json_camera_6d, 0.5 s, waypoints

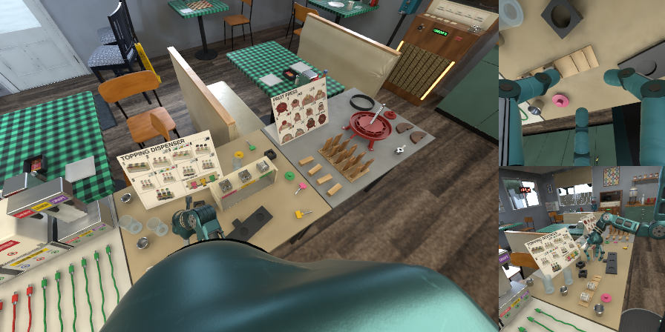R -234 273 748, -14 64 75, 91 39 -16, 61, tips 0 -39 153, 34 20 152, -34 19 152. Base. Head -25 55. Camera 923, 0 -57 -82
{"arm": {"position": [-0.234, 0.273, 0.748], "rotation": [0.396, -0.662, 0.637, 0.907, 0.388, -0.161], "gripper": 0.061, "thumb": [0.000, -0.039, 0.153], "index": [0.034, 0.020, 0.152], "middle": [-0.034, 0.019, 0.152]}, "base": [0.000, 0.000, 0.000], "head": [-0.438, 0.959]}

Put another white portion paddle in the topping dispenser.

{"arm": {"position": [-0.311, 0.358, 0.760], "rotation": [0.433, -0.588, 0.683, 0.875, 0.457, -0.161], "gripper": 0.062, "thumb": [0.000, -0.039, 0.153], "index": [0.033, 0.019, 0.152], "middle": [-0.034, 0.020, 0.152]}, "base": [0.000, 0.000, 0.000], "head": [-0.438, 0.959]}
